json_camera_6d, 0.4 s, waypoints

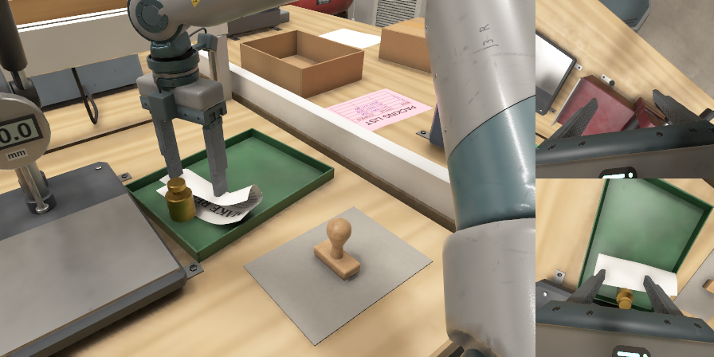R -115 0 650, 7 83 55, 82 27 -51, 89. L -459 126 134, 4 82 57, -17 57 -81, 128. Camera 409, -3 -82 -57
{"right": {"position": [-0.115, 0.000, 0.650], "rotation": [0.572, -0.485, 0.661, 0.818, 0.272, -0.507], "gripper": 0.089}, "left": {"position": [-0.459, 0.126, 0.134], "rotation": [0.985, 0.065, -0.159, -0.168, 0.566, -0.807], "gripper": 0.128}}

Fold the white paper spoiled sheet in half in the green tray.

{"right": {"position": [-0.119, 0.011, 0.656], "rotation": [0.537, -0.497, 0.681, 0.834, 0.193, -0.517], "gripper": 0.089}, "left": {"position": [-0.459, 0.127, 0.134], "rotation": [0.985, 0.065, -0.159, -0.168, 0.565, -0.808], "gripper": 0.128}}
